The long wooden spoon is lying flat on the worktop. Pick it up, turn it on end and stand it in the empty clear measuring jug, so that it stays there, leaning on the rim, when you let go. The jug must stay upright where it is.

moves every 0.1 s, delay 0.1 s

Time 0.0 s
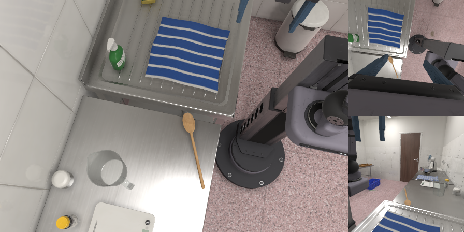C572 R557658361500600500598500478128e612625325

hold
R498505496500499500500
R494513489499497501500
R489522480498495501500
R485530471497494501500
R483535468497493501500
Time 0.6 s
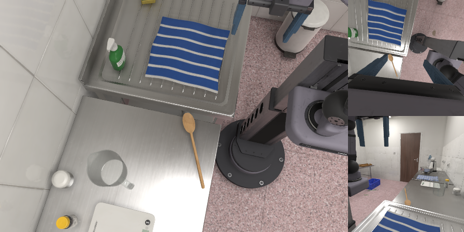C572 R554665355499600498599500483128e614625323

R483536468497493502500
R482535466496493502500
R480534462496494501500
R481534461496494501500
R484535462496494501500
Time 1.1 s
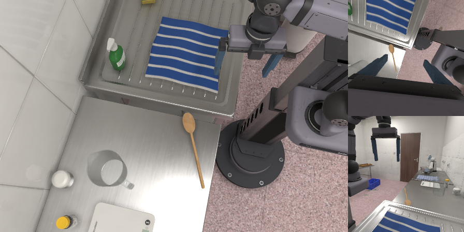C572 R543686333498600491600502497128e617624319

R486534463496495501500
R485532464496495501500
R483532463496495501500
R482533462496496501460
R483534462496496501460
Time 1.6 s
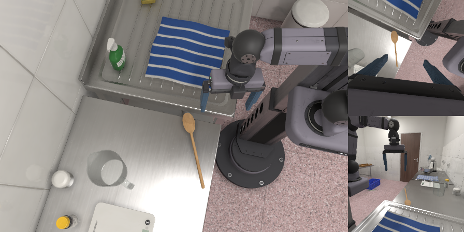C572 R535703315499599485600502506127e612625318

R486535463496496501460
R485536466496496500463
R483537469496497500500
R482538470497497500500
R485538470497497500500
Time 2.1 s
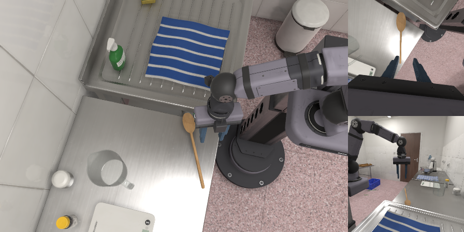C572 R526723296500598479599502512050e600628316

R487539471497497500500
R489541473497497499500
R491543477498498499500
R493542481499498499500
R497535487
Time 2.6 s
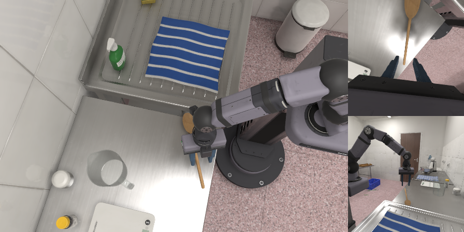C572 R520746282504597475598500518050e583636310

R500525494499499500500
R501514499
hold
hold
R500501500
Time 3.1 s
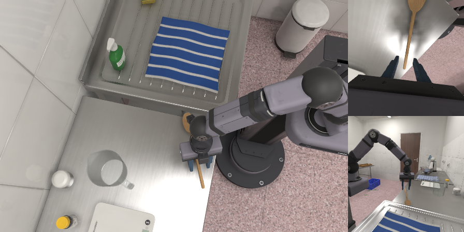C572 R520755279505597474598500519050e577641308

R500509500
R501517500
R501517499
R500513498
R500507499
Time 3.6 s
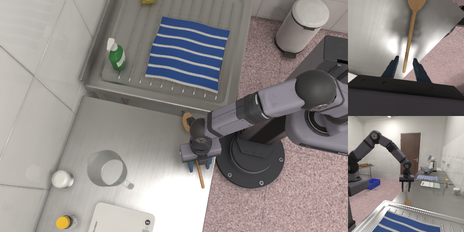C572 R520761279505597474598500519050e575644308

R499503500
R499501500
hold
hold
R500500500500500500460
R500500500500500500460
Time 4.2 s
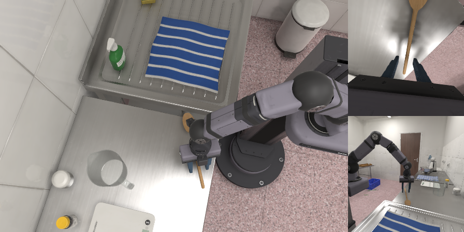C572 R520763279505597474598500519050e574645307

R500500500500500500460
R500500500500500500482
hold
hold
R497489499499501501500
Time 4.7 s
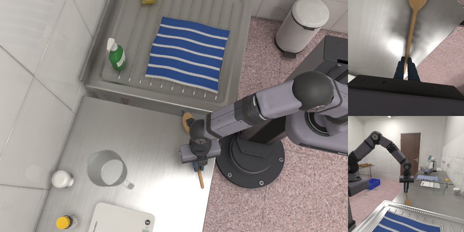C572 R520763279505597474598500519011e574645307

R493469498496504502500
R488454497493507503500
R484449495491509504500
R486460494492508504500
R493482496495504502500
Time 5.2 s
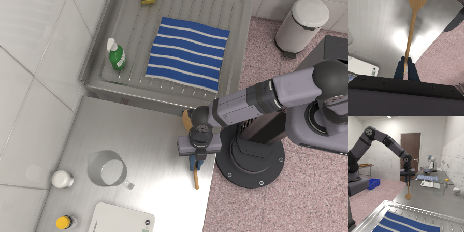C572 R514743277496593464599507507011e581638310

R499497499
hold
hold
R496490500498502501500
R490478499495505503500
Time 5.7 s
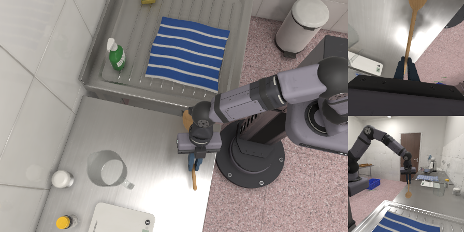C572 R513741276494592461600508505011e583637312

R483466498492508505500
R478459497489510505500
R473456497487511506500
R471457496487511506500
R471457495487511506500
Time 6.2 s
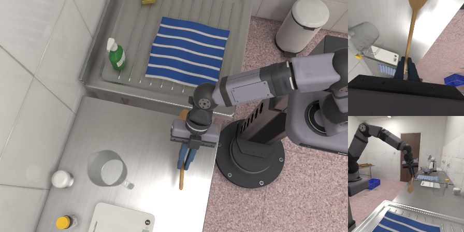C572 R502720275478582447597517485011e588633315

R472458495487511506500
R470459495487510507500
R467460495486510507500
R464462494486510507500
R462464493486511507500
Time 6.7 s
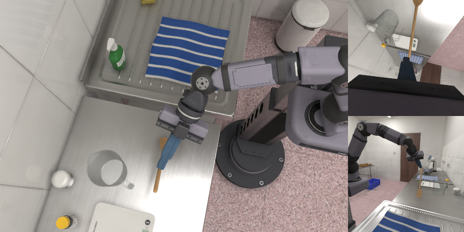C572 R485698272458563435590521462000e589633317

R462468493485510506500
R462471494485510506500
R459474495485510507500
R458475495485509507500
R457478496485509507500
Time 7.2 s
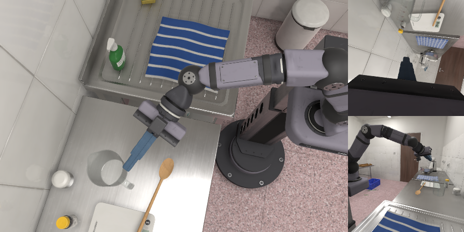C572 R463681269439539431578518441000e582637317

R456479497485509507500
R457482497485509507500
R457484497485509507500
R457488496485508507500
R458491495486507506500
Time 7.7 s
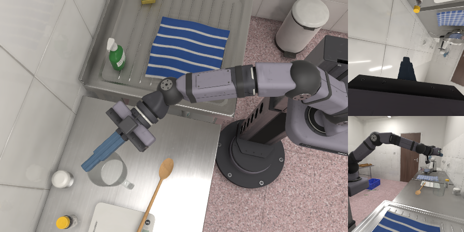C572 R440671267425512435566507425000e570648316

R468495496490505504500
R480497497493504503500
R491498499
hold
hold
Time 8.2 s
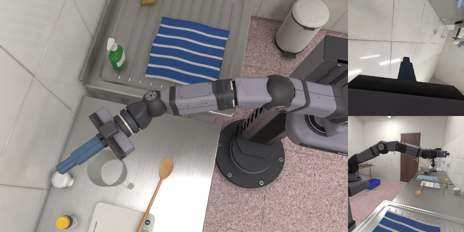C572 R427669266420499439561500420000e560661313

hold
R508506495502497498536
R517514490506493495500
R526523486510490492500
R533531484512488490500
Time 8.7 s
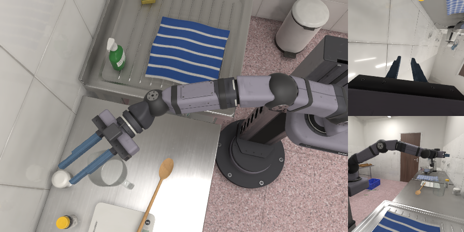C572 R432673263425506434566502425036e561659313

R537536483514487488500
R537539483515487487500
R537540484516489487500
R537540486516490488500
R536540488517491488500
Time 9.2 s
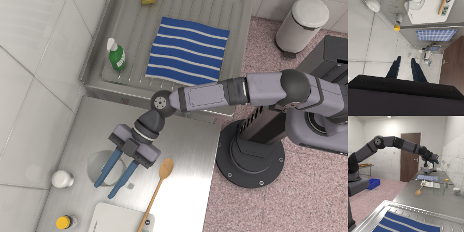C572 R452693254445540427581503441036e566653313

R534541489518493488500
R532544490519494489500
R529547491520494490500
R524548493520496492500
R520550495520497493500
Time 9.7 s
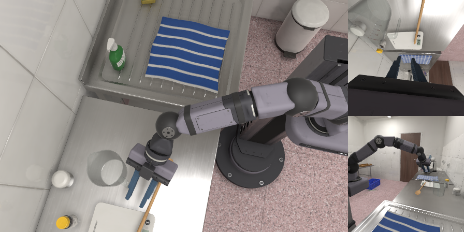C572 R469717249465572441588504453036e568651306

R518551496521498494500
R515551496522499496500
R510549496521500498500
R505546498518501499500
R500535500514501500500
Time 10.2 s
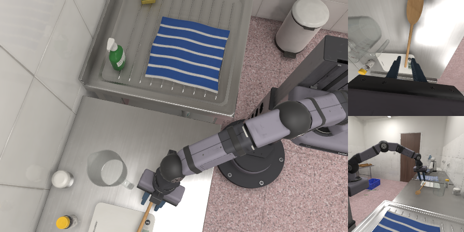C572 R477744246472592472590514458036e566658295

R498522500509500500500
R499510500504500500500
hold
hold
hold
R499510500
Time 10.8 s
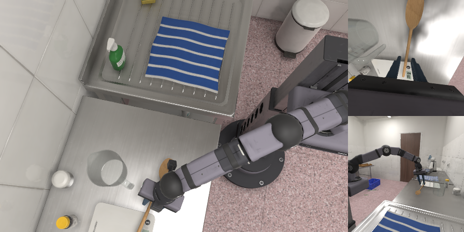C572 R476753246472595483589519459036e563666289

R497519499
R497520499499500501500
R498514499
R499508500
R498505500
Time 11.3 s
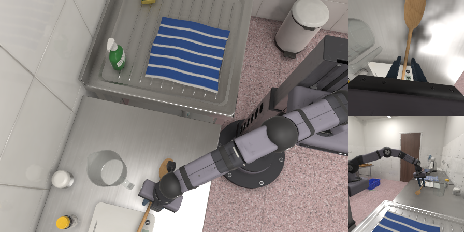C572 R476760246472594482589519459036e562669288

hold
hold
hold
R500500500500500500464
R500500500
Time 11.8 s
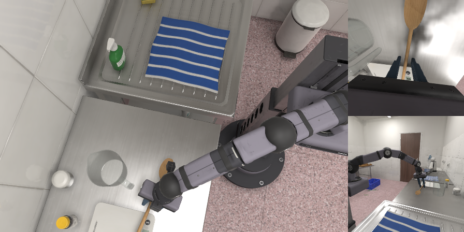C572 R475761246472594482589519459036e561670288

hold
hold
R499488500499500501500
R497469501497500502500
R495454502494501503500
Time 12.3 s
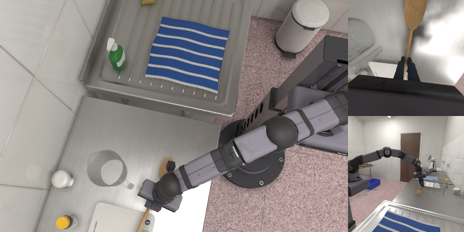C572 R475758246471594481589519459011e562669289

R493449501492502504500
R493460500493502504500
R496482500
hold
R500501499
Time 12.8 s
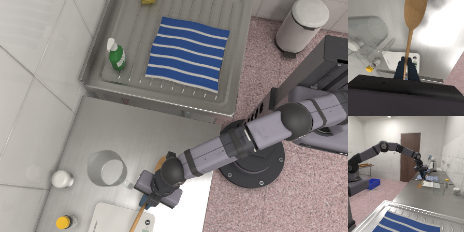C572 R472739246465589472587520455011e566658293

hold
R499493500498500501500
R496483501496501502500
R492470503493502504500
R489458504490502506500
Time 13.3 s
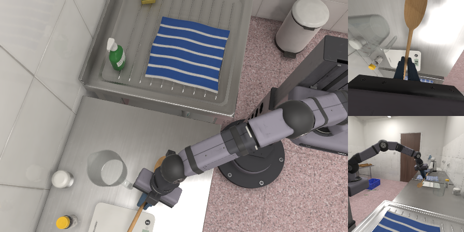C572 R471734246463587469586520453011e567657294

R486449505488503507500
R485448505487503507500
R483450506487503508500
R481453506487503508500
R479455506486503508500
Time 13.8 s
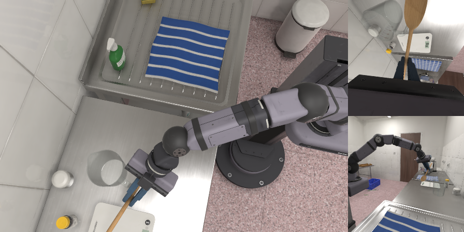C572 R463708249449572453580520444011e572648302

R476457508485503509500
R475461509485503509500
R476465510485504509500
R476469511485504509500
R475475513485504509500
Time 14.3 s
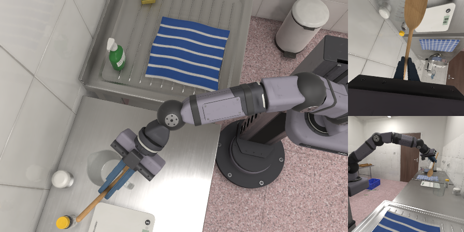C572 R450686254436548440573515434011e571647308

R473481513484503509500
R471485512484503509500
R471490512485504509500
R473495511486504508500
R478499510488503507500
